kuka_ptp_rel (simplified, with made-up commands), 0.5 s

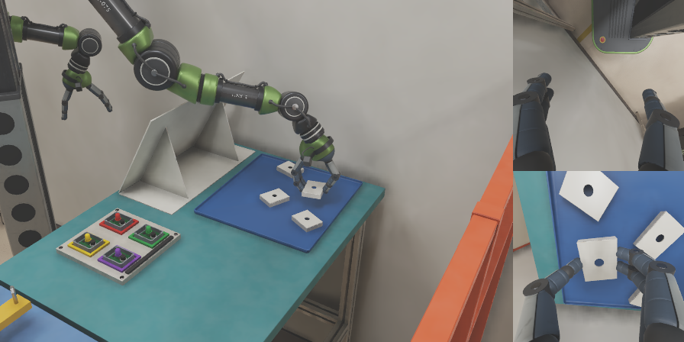R joints 17 26 52 -20 -41 -148, 638 -423 921, 0 0 -100, -78 62 0, 44, tips 0 -30 144, 12 31 146, -12 31 146. L joints -4 -49 124 0 -108 -1, 100 220 945, 12 -1 -99, -99 9 -12, 126, tips 0 75 145, 12 -74 147, -12 -74 147. Torso joints 832. Base. Camera 75 -1545 1695, 29 81 -50, 94 -33 1

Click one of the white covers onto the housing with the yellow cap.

R: PTP_REL {A1 6.75, A2 0.35, A3 5.38, A4 -9.01, A5 -13.70, A6 18.29}
R: GRIP(29.7)
L: PTP_REL {A1 0.14, A2 0.03, A3 -0.01, A4 -0.08, A5 -0.03, A6 -0.15}
